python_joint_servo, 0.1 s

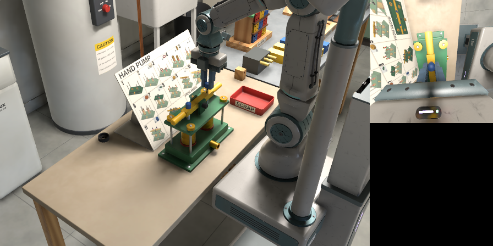R joints -5 -4 -12 129 -1 55 82, 380 -38 223, 0 0 -100, -100 -5 0, 17. Torso joints 506. Base. Camera -292 920 965, 49 -62 -61, -78 -63 0
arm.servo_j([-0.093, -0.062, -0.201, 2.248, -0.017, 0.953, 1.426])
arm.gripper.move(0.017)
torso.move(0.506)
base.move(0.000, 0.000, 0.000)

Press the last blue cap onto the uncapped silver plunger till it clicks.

arm.servo_j([-0.093, -0.060, -0.200, 2.254, -0.016, 0.945, 1.428])
arm.gripper.move(0.000)
